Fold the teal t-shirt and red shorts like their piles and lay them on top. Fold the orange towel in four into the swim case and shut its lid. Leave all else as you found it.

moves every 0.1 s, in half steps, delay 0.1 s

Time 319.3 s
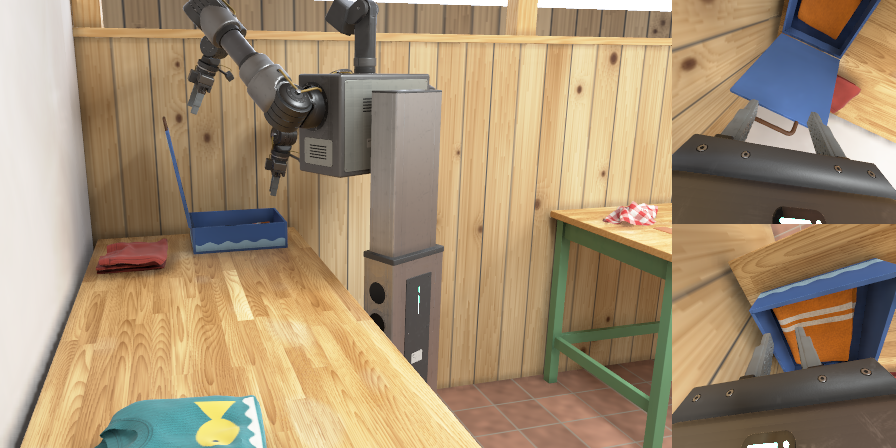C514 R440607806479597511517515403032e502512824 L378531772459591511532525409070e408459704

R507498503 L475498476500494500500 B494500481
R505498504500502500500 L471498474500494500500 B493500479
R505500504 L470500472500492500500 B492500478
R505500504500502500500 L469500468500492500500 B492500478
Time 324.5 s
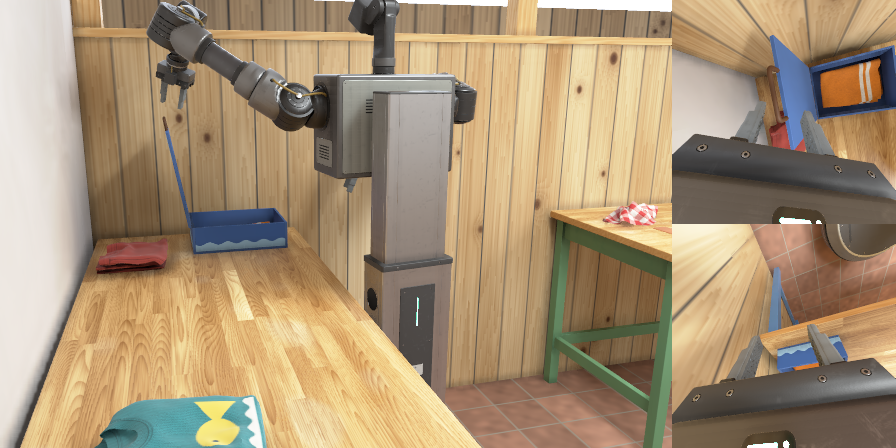C514 R508605813465594500514505401064e587515817 L363526764473589536594533489050e388472679

R523494502499490506500 L486508497516476485500
R523498499499492506505 L488508496515476483497
R519496500499492506500 L489506498515476483500
R517496501497492507500 L491506497513478484500
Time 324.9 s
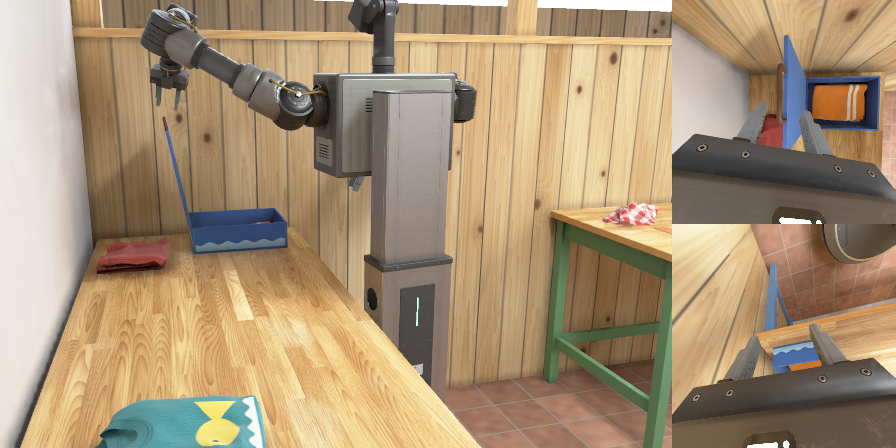C514 R513604813461592496521505402069e597515817 L360528763477588542597519512047e384477674

R514496500496492505500 L491506497513478487500
R514498500498494504500 L493504497513480487500
R507498500 L497502499508488490500
R503498501501498502504
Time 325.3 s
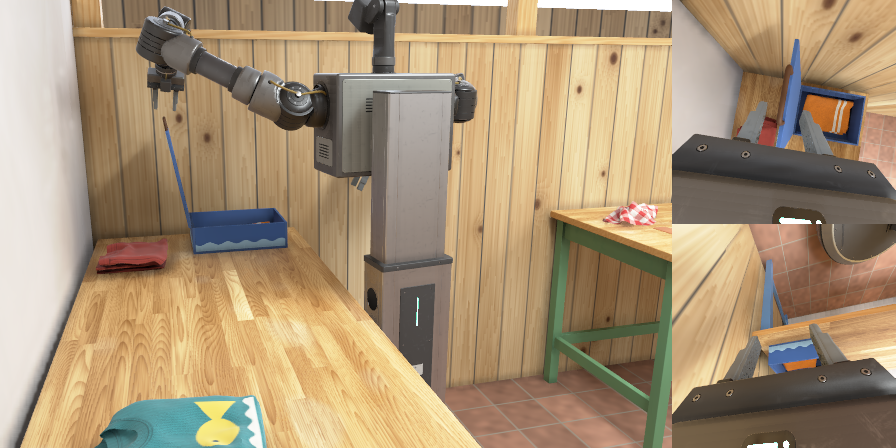C514 R515603813459591493525504403069e601515817 L359529762480586546596509526047e382481671

R500500500500500500500 L500500500
hold
R500500500
R500498500500500500504
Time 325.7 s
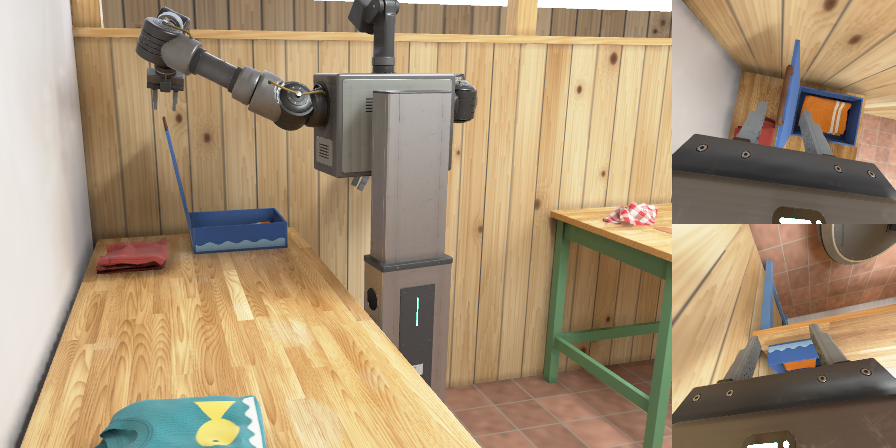C514 R515603813459591493525504403073e601515817 L359529762480586546596509526047e382481671

hold
hold
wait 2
R500500500500500500503 L498506504500500500503
L497514507500500500495
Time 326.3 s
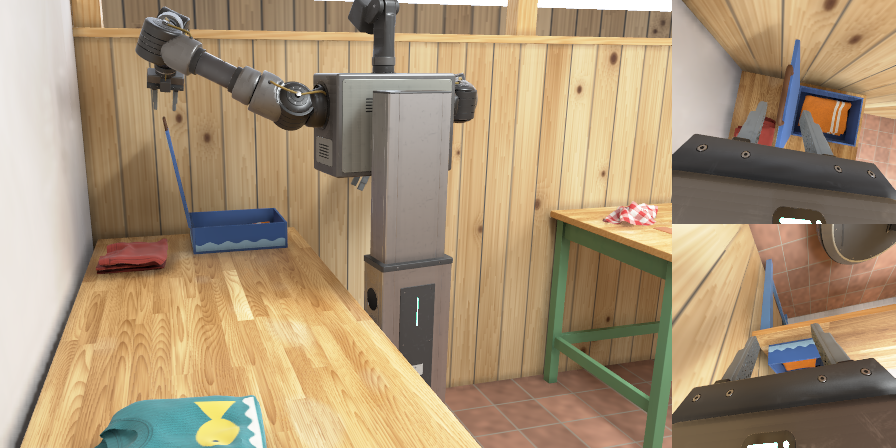C514 R515603813459591493525504403073e601515817 L358530763480586546596509526047e382481672

L495520511
R500500500500500500494 L494524513500500500495
L494524516
L494526516
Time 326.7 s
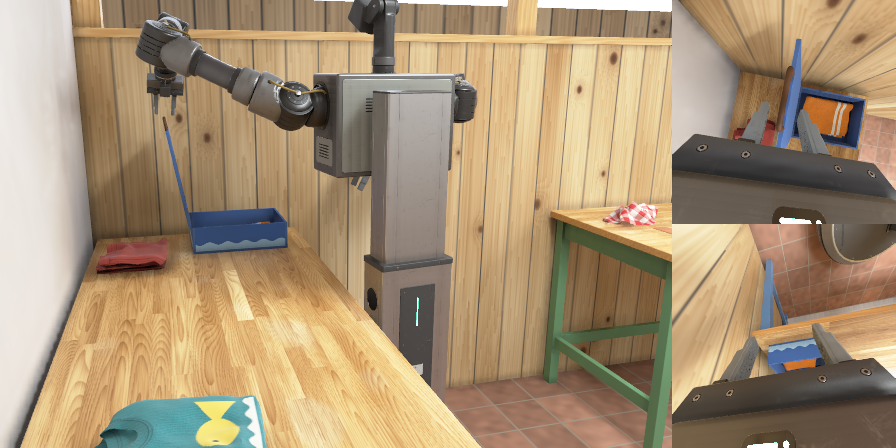C514 R515603813459591493525504403075e601515817 L357534765480586546596509526040e381483674

R500500500500500500505 L495526515
L496524512500500500496
L495518511
R502500499 L497516509
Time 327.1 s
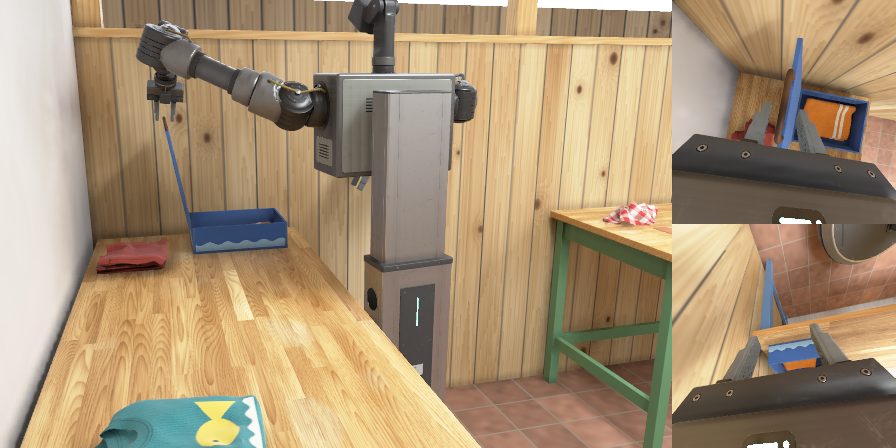C514 R515603813459591493525504403070e601515817 L356539768480586546596508526036e381484676

hold
L501502502
hold
L500500500500500500491
hold
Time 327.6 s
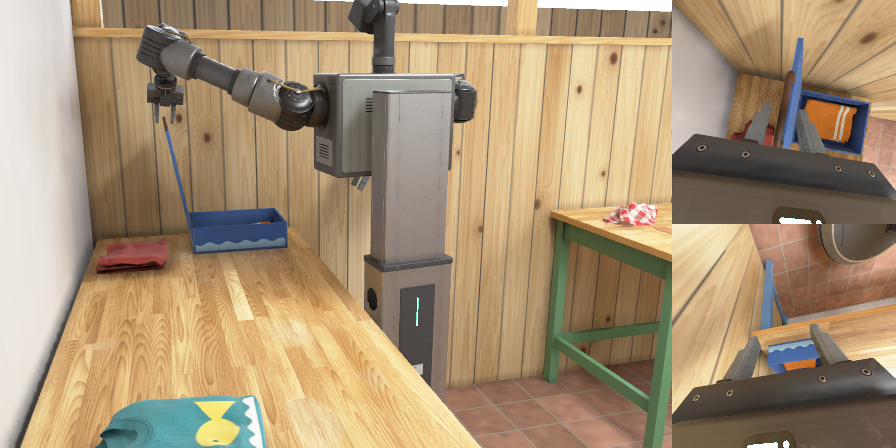C514 R516603813459591493525504403070e601515817 L356540769480586546596509526036e380485677

hold
hold
hold
hold
L502498499500500500491
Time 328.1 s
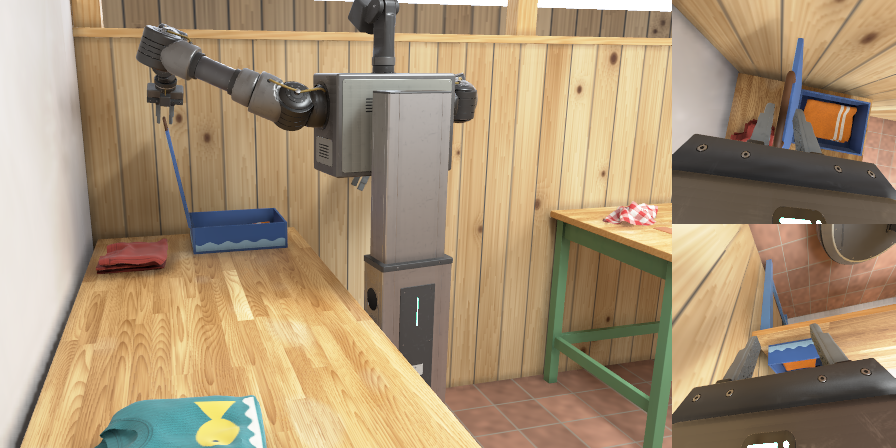C514 R516603813459591493525504403070e601515817 L356541769480586546596509526027e380485677

hold
L500500500
hold
L500500500500500500491
hold
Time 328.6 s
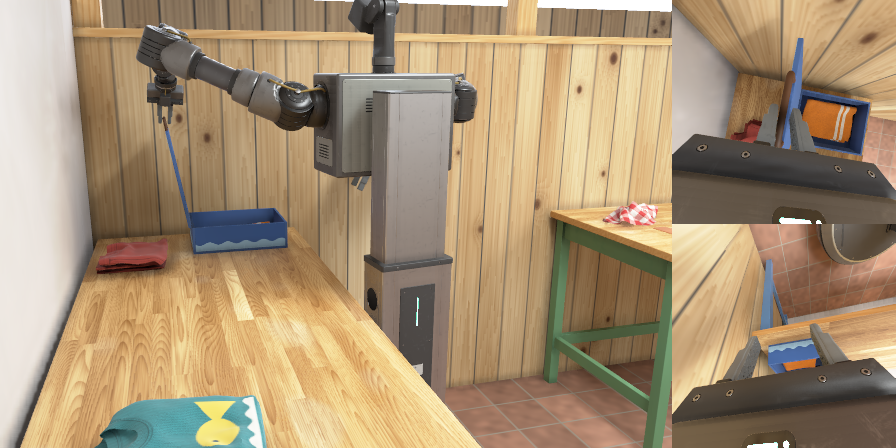C514 R516603813459591493525504403070e601515817 L356540769480586546596509526012e380485677

R500500500
hold
L500500500501500502495
L500500500501500502495
L502500499500500500495
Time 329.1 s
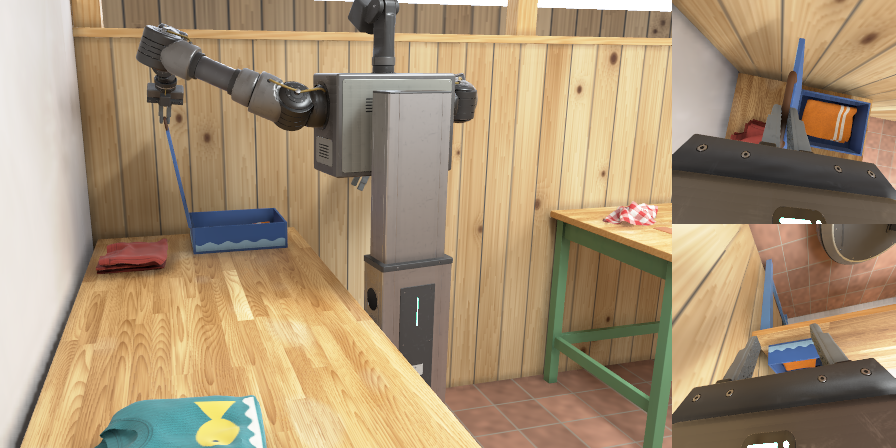C514 R515603813459591493525504403070e601515817 L356540769480586546596509526010e380485677

hold
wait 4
L515496505
L530494509500500500500
L540494510499500503500
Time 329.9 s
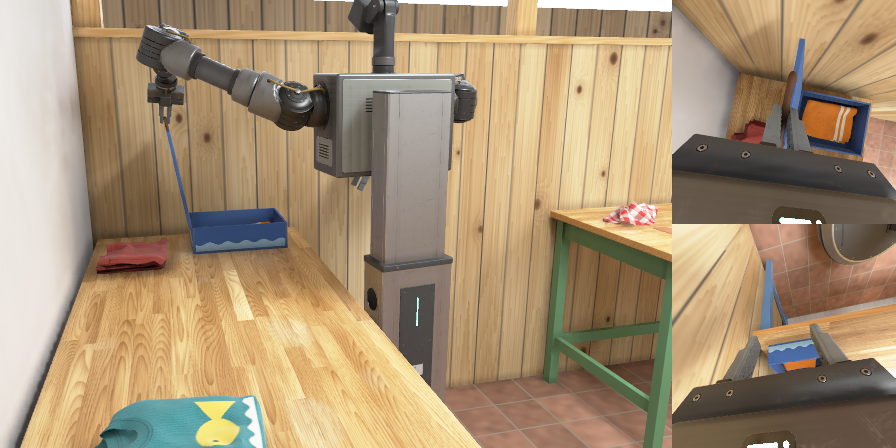C514 R515603813459591493525504403070e601515817 L357540769479586546596509526009e381485677

L543494510
L544496512
L544496512500502500500
L544498512498502501500
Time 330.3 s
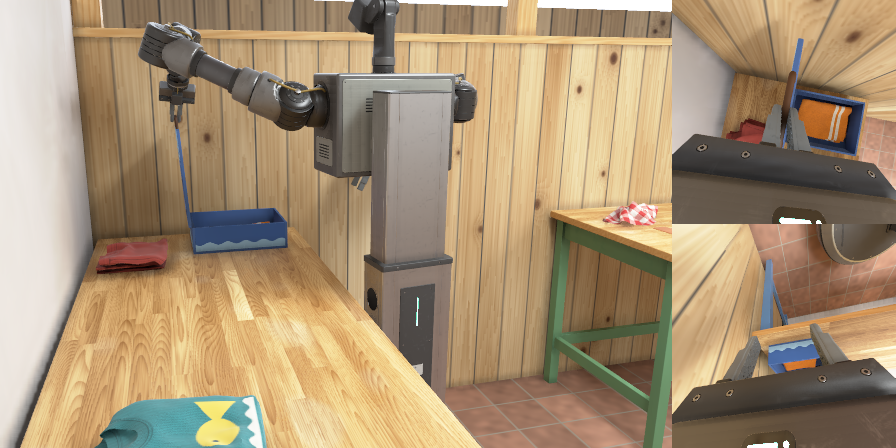C514 R516603813459591493525504403070e601515817 L365539772478586546596511527010e381483679

L545498511
L548500511498502501500
L548500511499502503500
L548500511
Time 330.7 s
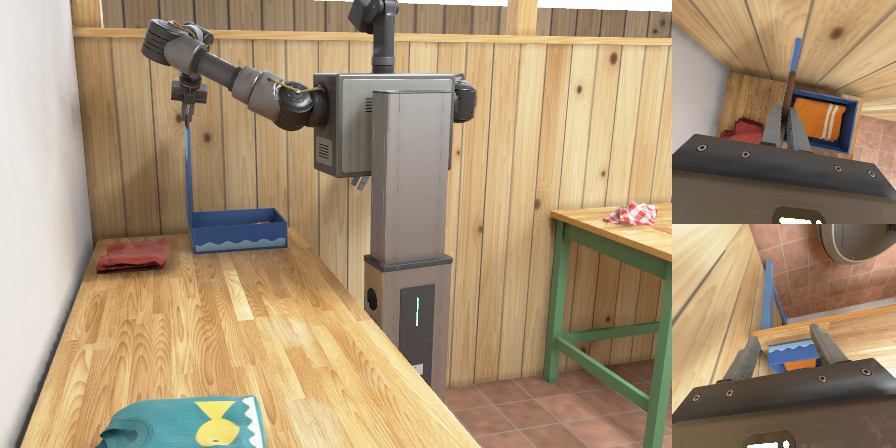C514 R515603813459591493525504403070e601515817 L376539775476586545596513526010e383480683

L548502511498500501500
L551504512e518480524
L551504512498502501500
L553506511
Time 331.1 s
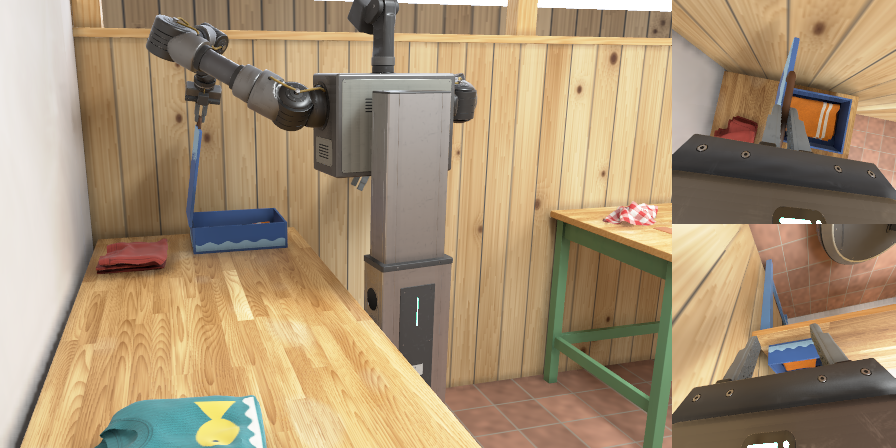C514 R515603813459591493525504403070e601516816 L385540777475586545595514527010e387477689

L553506511498502501500
L553508511
L553510511499502503500
L553510511
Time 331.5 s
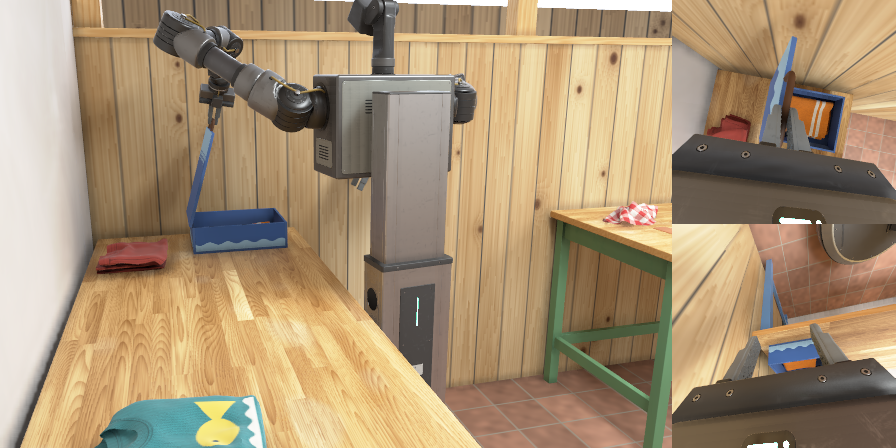C514 R515603813459591493525504403070e601515816 L396543780473585545595516526010e390474696

L552512509
L553514511498502501500
L553518511e529484543
L554518510499502503500
